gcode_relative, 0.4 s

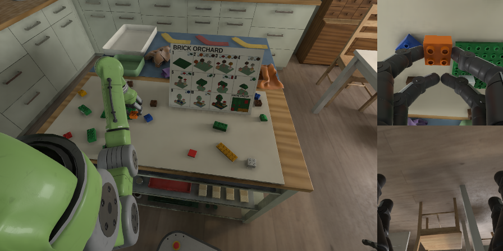R 306 -528 824, 3 -21 -98, 99 12 0, 126, tips 18 -74 147, 18 74 147, -18 74 147, -18 -74 147. L 511 474 941, 20 4 -98, -30 95 -2, 26, tips 18 18 148, 18 -25 148, -18 -7 144, -18 9 144. Base. Head 23 51. Camera 102 29 1514, 58 24 -78, 38 -92 0

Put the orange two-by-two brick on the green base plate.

T1 G91 G1 X0.0 Y0.4 Z0.2
T2 G91 G1 X-14.6 Y107.1 Z-5.5 A0.1 B0.0 C0.3 S11.5
T2 M100 (thumb) 0.0 3.0 0.3
T2 M100 (index) 0.0 -3.8 1.2
T2 M100 (middle) 0.0 -4.1 1.1
T2 M100 (ring) 0.0 4.1 0.8
